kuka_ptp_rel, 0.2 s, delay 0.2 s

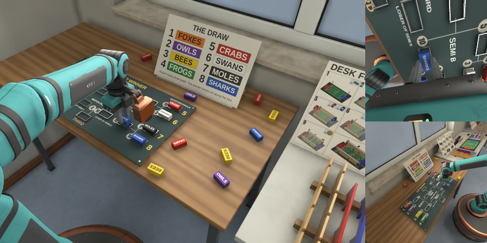R joints -34 -11 121 0 69 113, 448 259 856, 0 0 -100, 98 19 0, 23. Camera 108 -400 1556, 49 51 -71, 72 -69 0

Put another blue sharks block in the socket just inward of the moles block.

GRIP(0.0)
